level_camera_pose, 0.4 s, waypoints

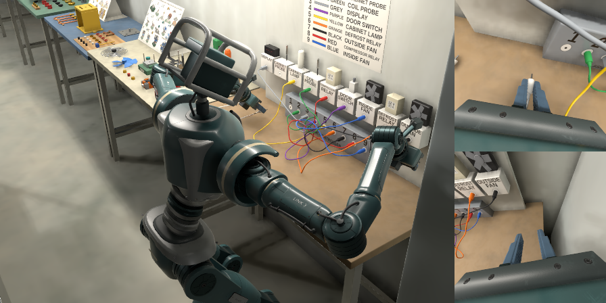R 485 776 1154, 51 71 49, 69 0 -72, 30. L 114 969 1910, 60 72 34, 49 0 -87, 12. Base. Camera 1021, -2 53 85, 100 4 0
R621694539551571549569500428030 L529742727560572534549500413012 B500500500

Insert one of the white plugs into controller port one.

L544741720559572537553500415000
